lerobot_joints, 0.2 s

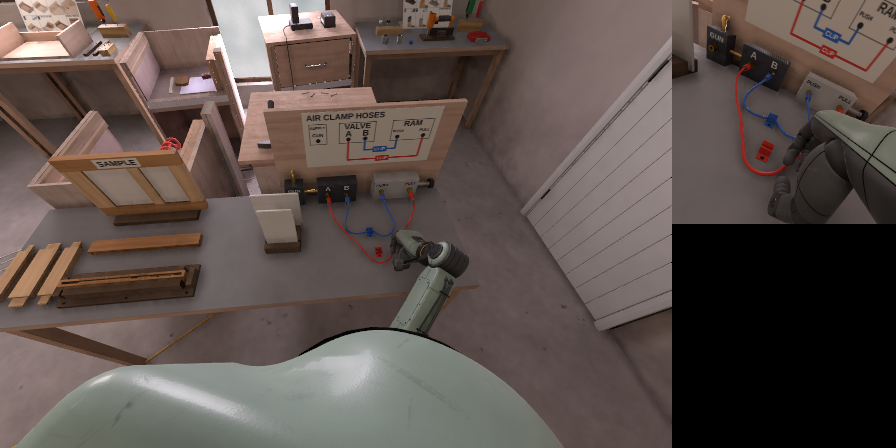R joints 7 7 108 31 -88 -27, 566 75 834, -8 20 -98, 86 51 3, 8, tips 22 37 129, 23 76 131, 8 52 90, -14 49 80. Torso joints 629. Base. Head 28 53. Camera 95 35 1601, 53 28 -80, 47 -88 0
{"j1.pos": 6.9, "j2.pos": 6.8, "j3.pos": 107.6, "j4.pos": 31.0, "j5.pos": -87.6, "j6.pos": -27.2, "grip.pos": 7, "thumb_x.pos": 22.2, "thumb_y.pos": 36.6, "thumb_z.pos": 128.8, "index_x.pos": 23.4, "index_y.pos": 76.0, "index_z.pos": 130.8, "middle_x.pos": 8.2, "middle_y.pos": 52.1, "middle_z.pos": 89.5, "ring_x.pos": -13.9, "ring_y.pos": 48.5, "ring_z.pos": 79.6, "t1.pos": 629.0, "forward.pos": 0.0, "left.pos": 0.0, "turn_left.pos": 0.0, "pan.pos": 28.4, "tilt.pos": 53.3}

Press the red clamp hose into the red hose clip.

{"j1.pos": 7.8, "j2.pos": 6.6, "j3.pos": 106.9, "j4.pos": 31.8, "j5.pos": -87.4, "j6.pos": -29.5, "grip.pos": 7, "thumb_x.pos": 22.2, "thumb_y.pos": 35.8, "thumb_z.pos": 128.4, "index_x.pos": 23.0, "index_y.pos": 76.6, "index_z.pos": 130.9, "middle_x.pos": 8.2, "middle_y.pos": 52.3, "middle_z.pos": 89.2, "ring_x.pos": -13.9, "ring_y.pos": 48.5, "ring_z.pos": 79.7, "t1.pos": 629.0, "forward.pos": 0.0, "left.pos": 0.0, "turn_left.pos": 0.0, "pan.pos": 28.3, "tilt.pos": 53.3}
